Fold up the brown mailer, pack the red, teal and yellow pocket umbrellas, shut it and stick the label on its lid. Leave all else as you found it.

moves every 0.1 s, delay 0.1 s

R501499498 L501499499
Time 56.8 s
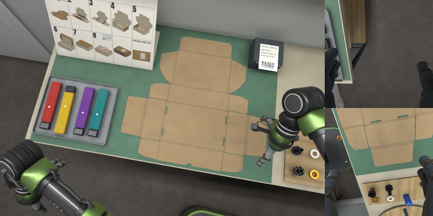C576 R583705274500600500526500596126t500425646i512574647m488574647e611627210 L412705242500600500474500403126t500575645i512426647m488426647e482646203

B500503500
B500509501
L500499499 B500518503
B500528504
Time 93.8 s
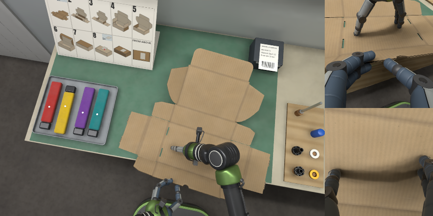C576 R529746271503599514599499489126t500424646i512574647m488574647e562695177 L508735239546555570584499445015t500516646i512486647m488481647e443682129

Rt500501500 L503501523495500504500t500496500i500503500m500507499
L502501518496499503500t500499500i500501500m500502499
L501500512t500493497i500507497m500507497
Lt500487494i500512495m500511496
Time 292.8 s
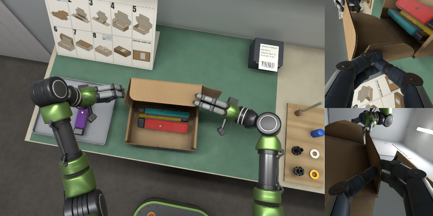C576 R529692306408472528517409463000t500491644i512508646m488505646e572687198 L466700315587543523459590488000t500502644i512498646m488496645e446685224

L508499498
hold
L504499499
hold
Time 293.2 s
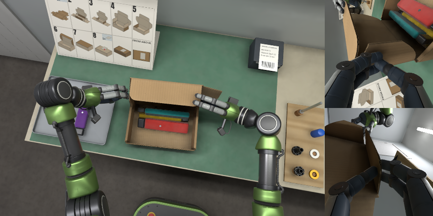C576 R529692306408472528517409463000t500491644i512508646m488505646e572687198 L469700315587543523459590488000t500502644i512498646m488496645e447686224

hold
hold
hold
R499498499t500503499i500493497m500497498
R499495499t500501500i500499500m500499500
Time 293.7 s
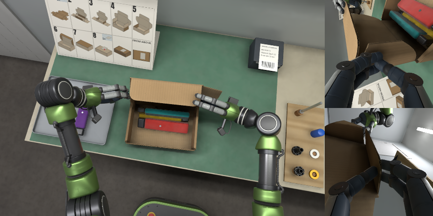C576 R529692306408472528517409463000t500491644i512508646m488505646e572687198 L469700315587543523459590489000t500502644i512498646m488496645e447686223

R500489500t500499500i500501500m500502500
R501485501t500497500i500502500m500503500
R505482502t500496500i500502499m500504500
R510482502t500491500i500505499m500511500
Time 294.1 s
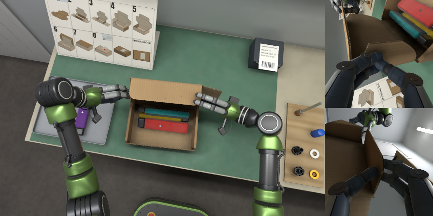C576 R529689307408472528517409463003t500489644i512512647m488507646e572687198 L469700315587543523459590489000t500502644i512498646m488496645e447686224

R519485501t500481501i500515499m500519501
R526490498t500480500i500516498
R531495497t500489500i500514499 L502499498
R532499496t500499500i500504500
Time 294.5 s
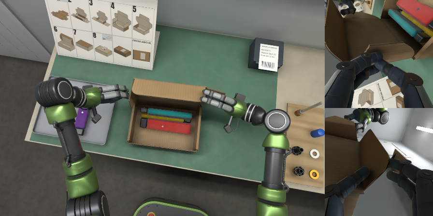C576 R534685307408472528516408463035t500472645i512525646m488523647e574687199 L469700315588543523459590488000t500502644i512498646m488496645e447686223

R527501496t500504501i500498501
R521502496
R512501497t500502500
hold
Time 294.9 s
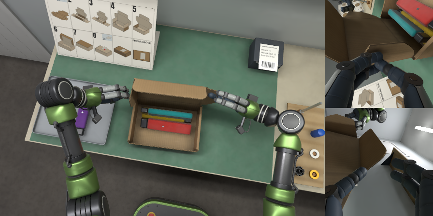C576 R543685306408472528517409463039t500471646i512528646m488527647e577686199 L469700314587543523459590489000t500502644i512498646m488496645e447686223

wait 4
R500500499
hold
hold
hold
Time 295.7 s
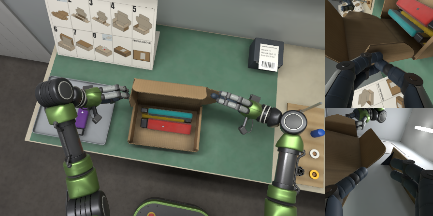C576 R544685306408472528517409463038t500472645i512527646m488527647e578686200 L469700314587543523459590488000t500502644i512498646m488496645e447686223

R500499499
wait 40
R505500498499500500500t500505500i500495500m500494499
R511500497498501499500
R518500496497501498500t500505500i500495500
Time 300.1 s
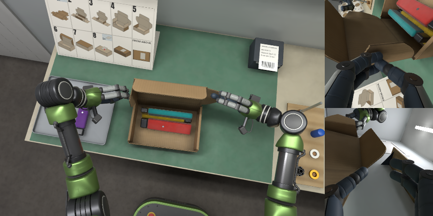C576 R545685306408472528517408464033t500475645i512525646m488524647e578686200 L469700314587543523459590489000t500502644i512498646m488496645e447686223

R523501496497502496500t500505500i500495500m500496500
R527502498494503494500t500505500i500495500m500496500
R530503500492504492500t500505500i500495500m500496500
R530505503490504491500t500505500i500495500m500496500
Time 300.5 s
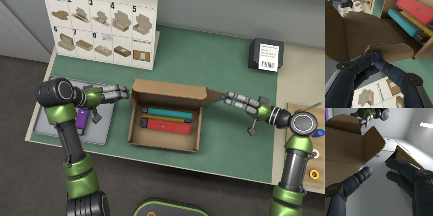C576 R552686305408478532511406468021t500481645i512519646m488519646e580686199 L469700314587543523459590489000t500502644i512498646m488496645e447686223

R528507506489505489500t500505500i500495500m500496500
R525508508488505488500t500505500i500495500m500496500
R522508509487505488500t500505500i500495500m500496500
R518509509487506488500t500505500i500495500m500496500
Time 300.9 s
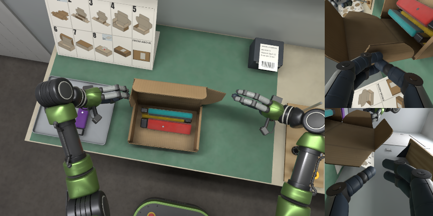C576 R562689308408494539498402481010t500487645i512514647m488514646e583685201 L469700314587543523459590489000t500502644i512498646m488496645e447686223

R514510509487506488500t500505500i500495500m500496500
R508511509487506488500t500505500i500495500m500496500
R503511510487505488500t500504500i500495500m500496500
R500512510487505487500i500495500m500496500
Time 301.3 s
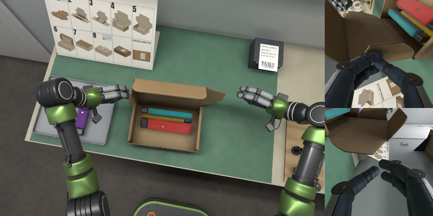C576 R566693311411513545484401497000t500493645i512508647m488510646e584682204 L469700314587543523459590489000t500502644i512498646m488496645e447686223

R497512510487506487500i500497500m500496500
R491513510488506488500t500502500m500499500
R484512510489505490500t500507497i500495497m500496498
R479511508491503492500t500512495i500491496m500493497
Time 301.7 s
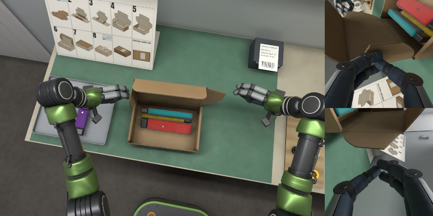C576 R565698315418532547470405513000t500495646i512505647m488506646e583680209 L469700314587543523459590489000t500502644i512498646m488496645e447686223

R477509506494502494500t500514493i500489495m500490496
R480506504496502496500t500512493i500489495m500491496
R485504503497502497500t500508495i500491496m500493497
R491502501t500508495
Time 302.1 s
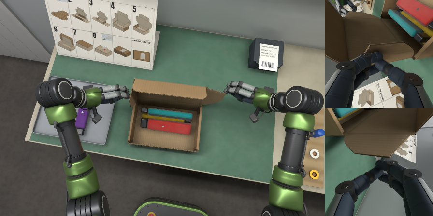C576 R557702318421541546465409521000t500498644i512504646m488504646e579678212 L469700314587543523459590489000t500502644i512498646m488496645e447686223

Rt500511494i500490495m500492496
R499500499t500512493i500488494m500491495
hold
Ri500489495m500491496
hold
Rt500512494
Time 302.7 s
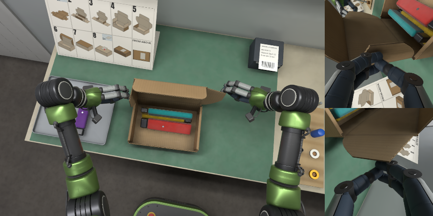C576 R556702318422542546464409522000t500498644i512503646m488504645e577678212 L469700314587543523459590488000t500502644i512498646m488496645e447686223

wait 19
R499498493
R498496488 L502499499
R497496484
R497495484 L503499499
R496497485 L503499499
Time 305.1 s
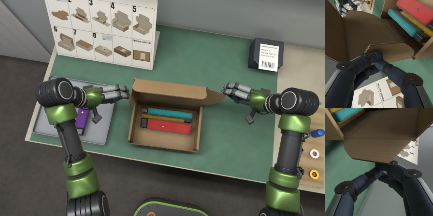C576 R555702316422543546464410522000t500498644i512503646m488504645e577680210 L470700314588543523459590488000t500502644i512498646m488496645e447686223

R494498485 L503499498
R492499485
R490499484 L502499498i500510495
R489498486
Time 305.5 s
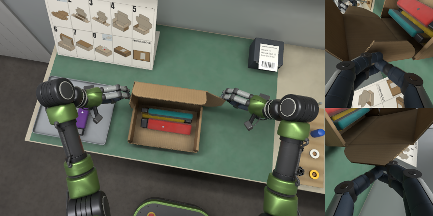C576 R553701311422543546464410523000t500498644i512503646m488504645e576683206 L470700314587543523459590489000t500502644i512498646m488496645e448686223

R488498487 L502500499
R488498488 L502500499
R487499489 L503500499
R486500491 L503500499
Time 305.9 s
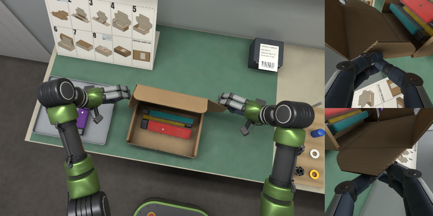C576 R549701307422543546464410522000t500498644i512503646m488504645e574685202 L470700314588543523459590489000t500502644i512498646m488496645e448686223

R485499493 L503500499
R485499495
R485499496t500507497i500493497m500495498 L503499499
R486499498t500503498i500496498m500498499
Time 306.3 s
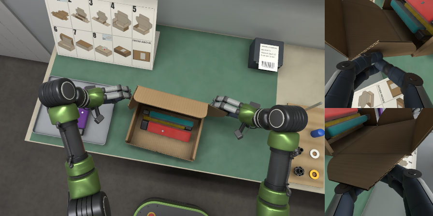C576 R544701305422543546464410522000t500498644i512503646m488504645e572686200 L471700314587543523459590489000t500502644i512498646m488496645e448686223

R489499499t500503498 L503499498
R492498500t500504498i500496498
R494498500t500505498i500495498
hold
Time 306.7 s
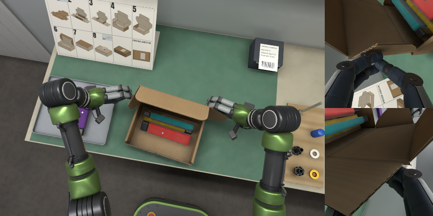C576 R540701304422543546464409522000t500497644i512503646m488504645e570687200 L472700314587543523459590489000t500502644i512498646m488496645e448686223

R498499499
hold
hold
hold
R502499500 L498499501
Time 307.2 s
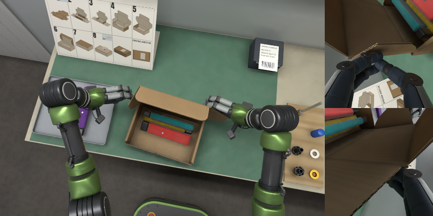C576 R539700305422542546464409522000t500497644i512503646m488505645e570687200 L472700314587543523459590488000t500502644i512498646m488496645e448686223

R505500502 L494499504
R508501504 L488499508
R510503505t500506498m500496499 L483499510
R512505504t500507497i500493497m500495498 L477500509501501501500
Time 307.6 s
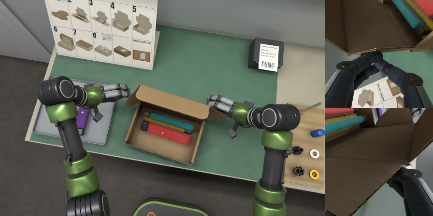C576 R541701306422542546464409522000t500497644i512503646m488505645e570686201 L469700316588542523459591488000t500502644i512498646m488496645e448685224

R514507503t500504498i500495498m500497499 L473501506501501502500
R516508500t500503498i500496498m500498499 L475505496502503505500
R517509498t500504498i500495498m500497499 L480509486503504508500
R517510495t500507497i500493497m500495498 L487513477504506510500
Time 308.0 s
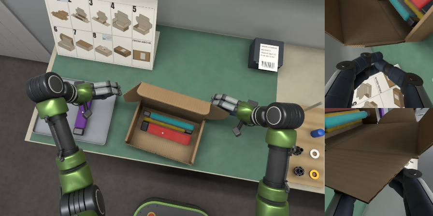C576 R545703307422542546464409522000t500497644i512503646m488505646e572686202 L461701318587545522456589491000t500501644i512498646m488496645e444683227

R516510494t500509495i500492496m500494497 L492515473505507512500
R517511493t500509495i500492496m500494497 L498516472505508513500
R516511492t500510495i500491496m500493497 L501517473505508514500
R516511492t500512494i500489495m500491496 L505517477505509515500
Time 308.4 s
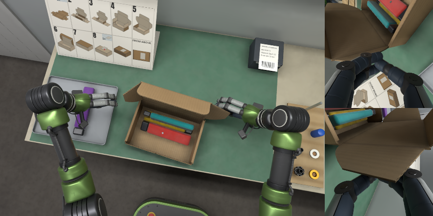C576 R551707305422542546464409522000t500498644i512503646m488504645e574686200 L458707309581555518444583500000t500501644i512498646m488496645e445687221

R516510492 L508518480506509515500
R515510493t500510494i500490495m500492496 L511518482506510515500
R514509493t500509495i500491496m500493497 L514519483506510515500
R511507494 L517519484506509515500
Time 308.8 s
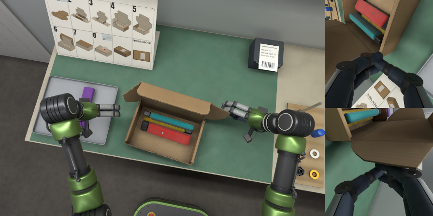C576 R556711303422542546464409522000t500499643i512503646m488504645e575687198 L460714302573568514431572512000t500501644i512498646m488496645e450691214

R508505495t500511494i500490495m500492496 L520519486506509515500
R504503497 L522518490505508513500
L521515493504507511500
L518512496503505509500
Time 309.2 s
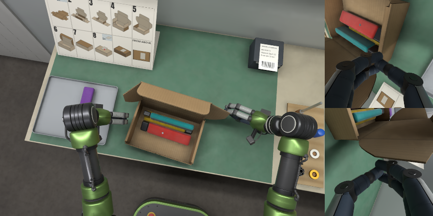C576 R558713302422542546464409522000t500499643i512503646m488504645e576688197 L466721298562578511422558524000t500501644i512498646m488496645e455694207

L514508497503504507500
L509505498
hold
hold
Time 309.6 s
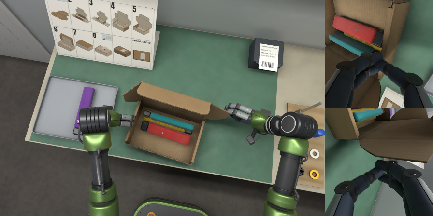C576 R558713302422542546464409522000t500499643i512503646m488504645e576688197 L471724298556582511419551529000t500501644i512498646m488496645e457695204

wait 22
R498499498 L500502499
R496499498 L500504499
R495499497 L499507498
R495499497 L499508499
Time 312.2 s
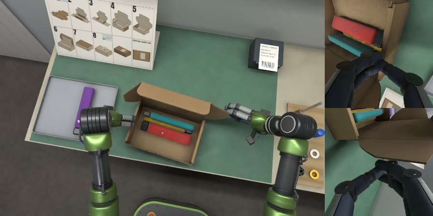C576 R558713302422542546464409522000t500499643i512503646m488504645e576688196 L471724298556582511419551529000t500501644i512498646m488496645e457695203

R496499496 L499508499
R497499495 L500507499
R497498493 L500505499t500490495i500510496m500507497
R496498491 Lt500494497i500507497m500504498
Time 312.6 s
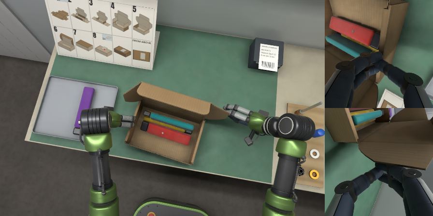C576 R556712301422542546464409522000t500499643i512503646m488504645e575689195 L470727298556582511419552529000t500501643i512497646m488496645e457695203

R495498489 Lt500498500i500504499m500501500
R494498488 Li500504499m500501500
R493498487
R492498486 Lt500498499
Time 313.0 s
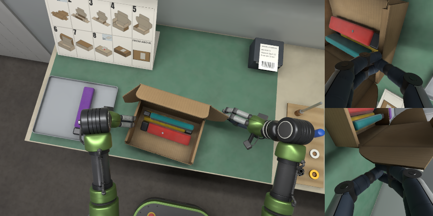C576 R555712297422542546464409522000t500499643i512503646m488504645e574690193 L470727298556582511419552529000t500501644i512496646m488494646e457695203

R491499486
R490499487i500490495 Lt500497499i500506498
R488500488 Lt500496498m500504498
R487500489 Li500507497m500505498
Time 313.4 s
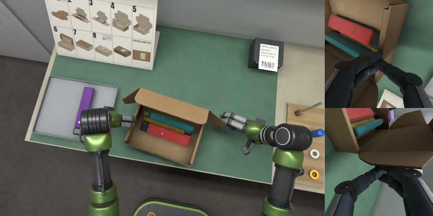C576 R552712293422542546464409522000t500499643i512502646m488504645e573692189 L470727298556582511419552529000t500501644i512495647m488494646e457695203

R486500490i500490495m500491496 Lt500495497
R487499492 Lt500494497i500508497m500506498
R488499494 Lt500493496i500509496m500506497
R490499496 Lt500492496m500507497
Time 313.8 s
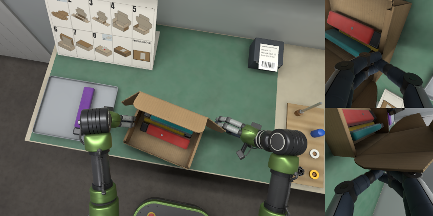C576 R548712290422543546464409522000t500499643i512502645m488503645e571693185 L470727298556582511419551529000t500501644i512496646m488494646e457695203

R492499498 Li500510496
Rm500492496 Lt500491496m500507497
Lt500490495i500511496m500508497
R499500499 Lt500490494i500512495m500509496
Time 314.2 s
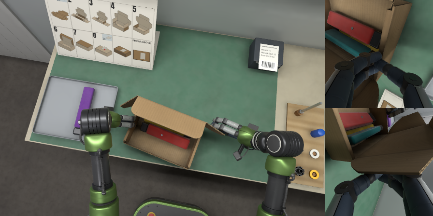C576 R546712289422542546464409522000t500499643i512502645m488503645e571693184 L470727298556582511419552529000t500500644i512496646m488495645e457695203

R499500499 Lt500489494
hold
Lt500489494
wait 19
L500505499
L500506499
R502501498500501500500 L501507499
R506502497 L501508499
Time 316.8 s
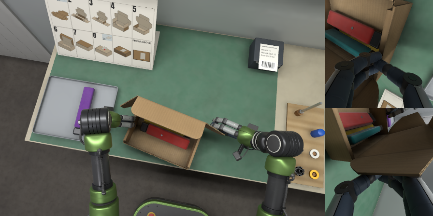C576 R546711289422542546464409522000t500499643i512502645m488503645e571693184 L470727298556582511419552529000t500500643i512496646m488495645e457695203

R511503496
R513503494
R514503492
R513503491
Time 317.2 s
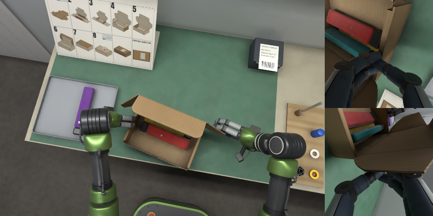C576 R548712288423542547464409523000t500499643i512502646m488503645e571694183 L470727298557582511419552529000t500499643i512495646m488495645e457695203

R508502490i500490495
R502502491
R497501491
R493501491
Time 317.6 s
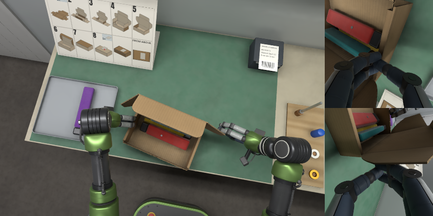C576 R552713285423542547464409523000t500499643i512502646m488503645e572694181 L470727298557582511419552529000t500499643i512495646m488495645e457695203

R490501491
R488501492
R487501493i500490495
R486501495m500491496
